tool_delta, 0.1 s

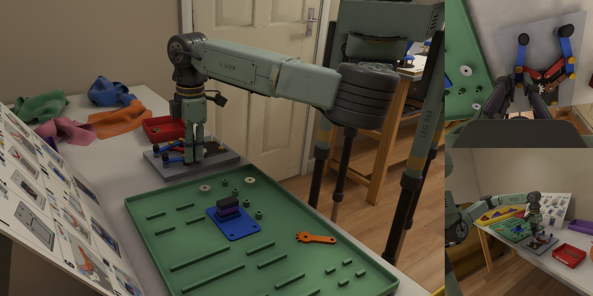R -69 388 739, 0 100 0, -35 0 94, 14. Camera 436, 0 45 89, 100 -1 0

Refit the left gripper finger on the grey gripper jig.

R500500503500500500497
